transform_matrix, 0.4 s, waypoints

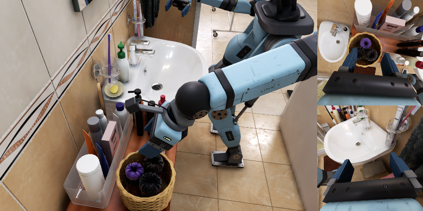R 458 -90 223, 41 85 -33, 91 -40 11, 94. L 429 847 243, 54 0 -84, 1 -100 1, 62. Camera 354 1213 701, 11 -73 -67, -99 -15 0
right matrix: 0.041 0.912 0.408 0.458 0.348 -0.395 0.850 -0.090 0.937 0.107 -0.334 0.223; gripper: 0.094
left matrix: 0.840 0.012 0.542 0.429 0.013 -1.000 0.002 0.847 0.542 0.005 -0.841 0.243; gripper: 0.062

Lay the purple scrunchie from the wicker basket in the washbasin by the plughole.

right matrix: 0.041 0.912 0.407 0.458 0.347 -0.395 0.851 -0.090 0.937 0.106 -0.333 0.224
left matrix: 0.839 0.011 0.545 0.434 0.011 -1.000 0.004 0.860 0.545 0.002 -0.839 0.217
